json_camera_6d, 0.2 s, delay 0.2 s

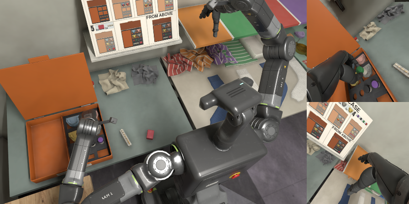R 230 -323 905, -7 51 86, -34 -82 46, 96, tips 15 -12 123, 21 106 124, 4 106 125, -13 107 122, -28 104 102. L -280 108 1042, -7 50 86, 30 83 -46, 9, tips 15 -30 124, 16 -65 125, 6 -44 63, -10 -42 56, -22 -42 51. Base. Camera 1901, 7 -51 -86
{"right": {"position": [0.230, -0.323, 0.905], "rotation": [-0.938, 0.260, -0.230, -0.340, -0.820, 0.461], "gripper": 0.096, "thumb": [0.015, -0.012, 0.123], "index": [0.021, 0.106, 0.124], "middle": [0.004, 0.106, 0.125], "ring": [-0.013, 0.107, 0.122], "little": [-0.028, 0.104, 0.102]}, "left": {"position": [-0.280, 0.108, 1.042], "rotation": [0.951, -0.230, 0.208, 0.303, 0.832, -0.465], "gripper": 0.009, "thumb": [0.015, -0.030, 0.124], "index": [0.016, -0.065, 0.125], "middle": [0.006, -0.044, 0.063], "ring": [-0.010, -0.042, 0.056], "little": [-0.022, -0.042, 0.051]}, "base": [0.000, 0.000, 0.000]}

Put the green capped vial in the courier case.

{"right": {"position": [0.231, -0.323, 0.905], "rotation": [-0.938, 0.260, -0.229, -0.340, -0.820, 0.460], "gripper": 0.096, "thumb": [0.015, -0.012, 0.123], "index": [0.021, 0.106, 0.124], "middle": [0.004, 0.106, 0.125], "ring": [-0.013, 0.107, 0.122], "little": [-0.028, 0.104, 0.102]}, "left": {"position": [-0.324, 0.149, 1.017], "rotation": [0.941, -0.252, 0.225, 0.331, 0.823, -0.462], "gripper": 0.000, "thumb": [0.017, -0.047, 0.119], "index": [0.018, -0.048, 0.120], "middle": [0.006, -0.044, 0.064], "ring": [-0.011, -0.042, 0.056], "little": [-0.021, -0.041, 0.051]}, "base": [0.000, 0.000, 0.000]}
